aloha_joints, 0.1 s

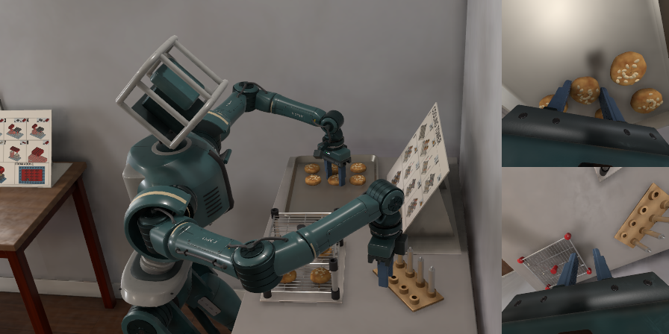R joints 98 38 -86 74 -86 100 -127, 551 -241 181, 0 0 -100, 28 96 0, 29. L joints 85 81 -98 99 -93 77 -117, 401 459 17, 0 0 -100, -71 71 0, 52. Torso joints 365. Base. Camera 539 -1399 1127, -19 85 -49, 98 16 -11
[1.481, 1.416, -1.708, 1.729, -1.621, 1.348, -2.038, 0.47, 1.704, 0.660, -1.498, 1.298, -1.508, 1.750, -2.209, 0.26, 0.365, 0.000, 0.000, 0.000]

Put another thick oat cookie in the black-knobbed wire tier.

[1.484, 1.418, -1.704, 1.731, -1.620, 1.355, -2.038, 0.46, 1.704, 0.660, -1.498, 1.298, -1.508, 1.750, -2.209, 0.26, 0.365, 0.000, 0.000, 0.000]
